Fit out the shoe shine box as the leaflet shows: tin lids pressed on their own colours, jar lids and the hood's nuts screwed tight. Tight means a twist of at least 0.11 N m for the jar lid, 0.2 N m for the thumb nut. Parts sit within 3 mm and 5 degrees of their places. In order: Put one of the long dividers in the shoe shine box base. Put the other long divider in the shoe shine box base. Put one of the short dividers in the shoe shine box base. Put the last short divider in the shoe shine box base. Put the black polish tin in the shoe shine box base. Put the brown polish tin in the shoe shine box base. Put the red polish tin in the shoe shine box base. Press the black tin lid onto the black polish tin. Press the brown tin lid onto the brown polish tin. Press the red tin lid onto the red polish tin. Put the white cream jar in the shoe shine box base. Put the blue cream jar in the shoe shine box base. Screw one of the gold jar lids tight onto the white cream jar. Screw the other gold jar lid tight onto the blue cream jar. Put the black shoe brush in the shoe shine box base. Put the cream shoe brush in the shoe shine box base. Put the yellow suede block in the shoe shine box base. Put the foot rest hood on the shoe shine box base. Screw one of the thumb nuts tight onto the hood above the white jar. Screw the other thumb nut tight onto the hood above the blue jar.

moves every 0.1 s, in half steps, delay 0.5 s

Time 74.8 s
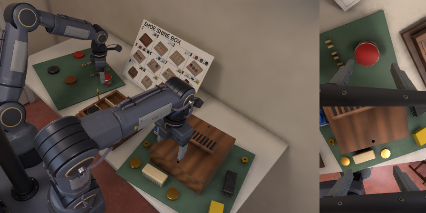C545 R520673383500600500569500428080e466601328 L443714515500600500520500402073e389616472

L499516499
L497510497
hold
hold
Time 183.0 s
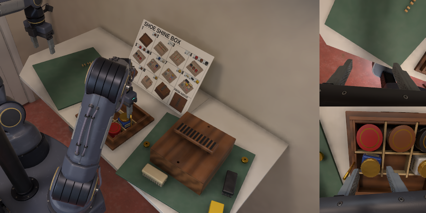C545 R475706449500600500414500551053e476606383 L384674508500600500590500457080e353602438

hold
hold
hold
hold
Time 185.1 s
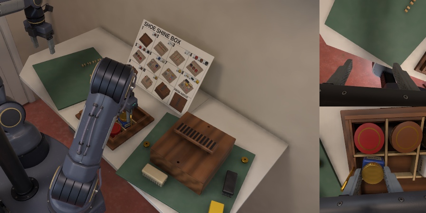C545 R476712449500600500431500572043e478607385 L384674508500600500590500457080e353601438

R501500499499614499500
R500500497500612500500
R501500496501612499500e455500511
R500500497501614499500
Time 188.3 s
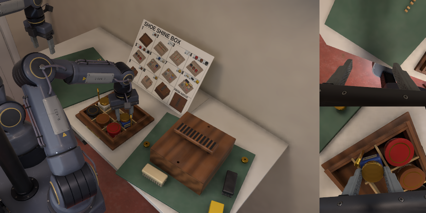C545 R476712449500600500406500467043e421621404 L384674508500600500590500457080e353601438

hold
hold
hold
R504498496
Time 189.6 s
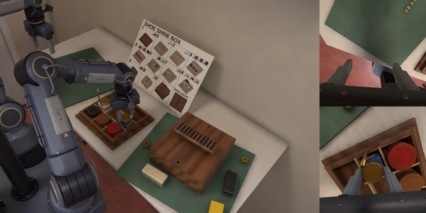C545 R477712448500600500412500453043e423619403 L384674508500600500590500457080e353601438

R500500497500500500497
hold
hold
hold
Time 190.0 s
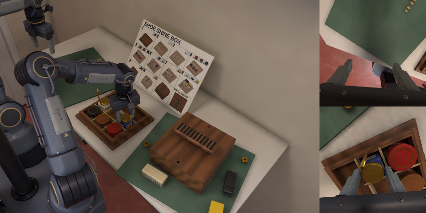C545 R477713448500600500412500453049e423619403 L384674508500600500590500457080e353601438

hold
hold
R500478497
R504456496500498500500
R517442486500488500500
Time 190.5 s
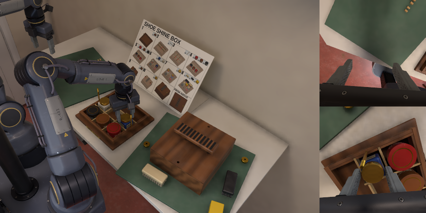C545 R477713448500600500412500453049e423619403 L384674508500600500590500457080e353601438

R533434476500478500509
R554432461500466500500e539462465
R570438449500456500500e550460463
R579446443500446500500e563460458
R581458443500444500500
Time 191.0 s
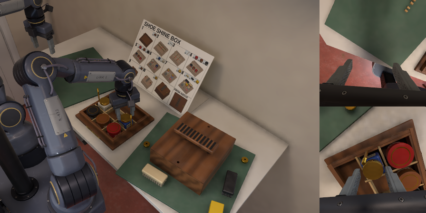C545 R478707448500600500413500451049e424616400 L384674508500600500590500457080e353601438

R584468443500442500500
R589478442499440499500
R590488438499440499500
R591494433500440500500
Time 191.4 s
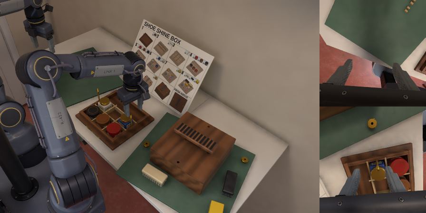C545 R488694441500600500427500432057e431609393 L384674508500600500590500457080e353601438

R593498435500438500500
R590500438500440500500e565502478
R587502438500440497500e561506482
R586502436500438497500e560508481
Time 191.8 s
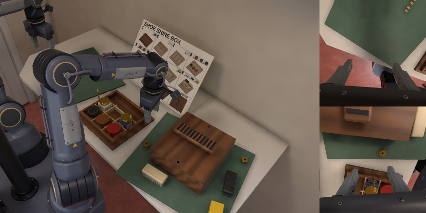C545 R507687429500600500463500407058e448602384 L384674508500600500590500457080e353601438

R589498436500438500500
R593496435500438500500
R591500439501438499500
R591502439501438499500
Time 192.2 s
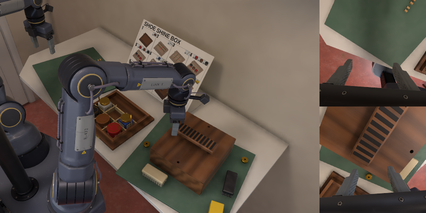C545 R527686415499600500508500400058e464601377 L384674508500600500590500457080e353601438

R589510439499442499500
R586520439499444499500
R571538447501452499500
R556554457501462499500e554538506
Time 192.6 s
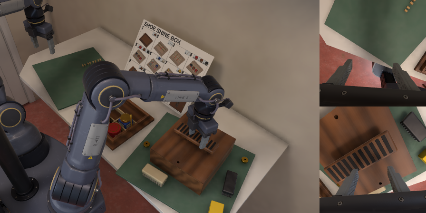C545 R547686401500600500552500415058e478604373 L384674508500600500590500457080e353601438

R540566469499474499500
R523564483500484497500
R511556492501492499500
R504544496
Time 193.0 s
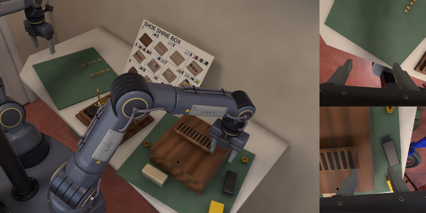C545 R567689388500600500584500446058e493610372 L384674508500600500590500457080e353601438

R499532499
R497520497
hold
R499502499
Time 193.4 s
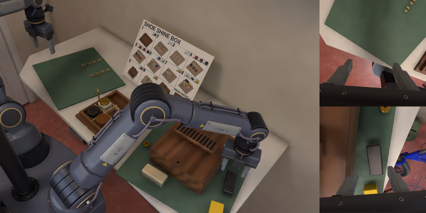C545 R577702382500600500594500466058e503618374 L384674508500600500590500457080e353602438

hold
hold
hold
hold
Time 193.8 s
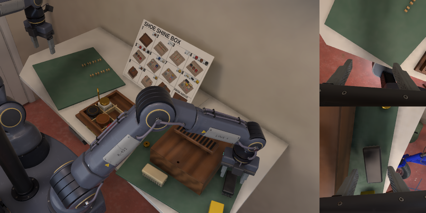C545 R577710381500600500594500466058e506620374 L384674508500600500590500457080e353602438

R497498500
R496498501
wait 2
R499498499500498500500
hold
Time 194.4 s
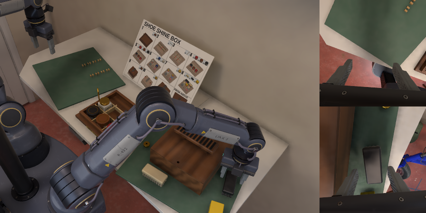C545 R577711381500600500594500466058e506621374 L384674508500600500590500457080e353602438

R501502499
R503508500
R503514500499502499500
R500516500
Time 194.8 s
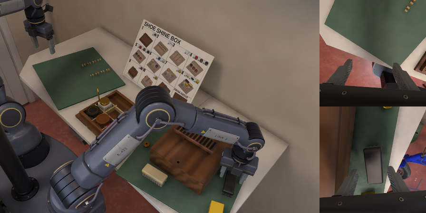C545 R577711381500600500594500467058e506620374 L384674508500600500590500457080e353602438

R499518499500500500500
R497520497
R497518497
R497512500
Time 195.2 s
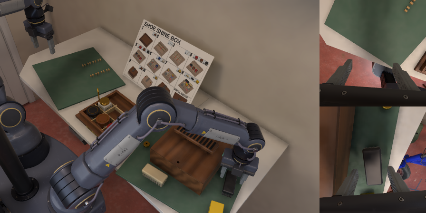C545 R578712381500600500594500467058e506621375 L384674508500600500590500457080e353602438

R497506500
R499502499
R499500499
hold
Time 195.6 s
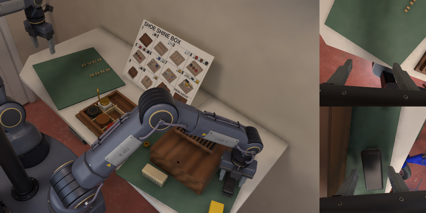C545 R578716381500600500594500466058e508623376 L384674508500600500590500457080e353602438

R499498499500500500460
R499498499500500500460
R499498499500500500460
hold
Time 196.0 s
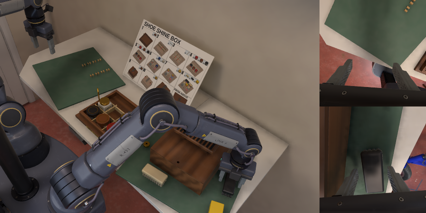C545 R578718381500600500594500466058e508623376 L384674508500600500590500457080e353602438

hold
R499498499500500500460
R499498499500500500490
R499498499500500500490
R499498499500500500490
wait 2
